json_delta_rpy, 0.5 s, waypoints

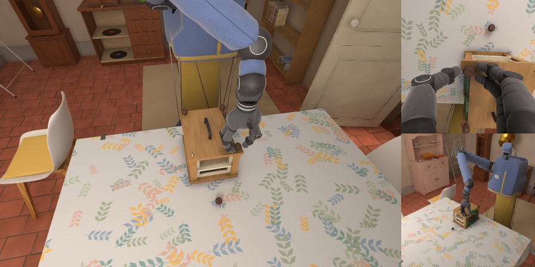R 825 -9 200, 0 0 -100, 0 -100 0, 32, tips 0 -28 176, 15 26 178, -15 27 177. Base. Camera 1288 -224 785, -67 11 -73, 16 99 0

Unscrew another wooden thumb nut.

{"arm": {"position": {"x": 2.5, "y": -1.2, "z": -1.3}, "rotation": {"roll": -0.5, "pitch": -0.2, "yaw": -59.6}, "thumb": {"thumb_x": 0.0, "thumb_y": 0.6, "thumb_z": 0.0}, "index": {"index_x": 0.0, "index_y": 0.1, "index_z": -0.1}, "middle": {"middle_x": 0.0, "middle_y": 0.1, "middle_z": -0.1}}, "base": {"forward": -0.3, "left": 0.2, "turn_left": 0.0}}
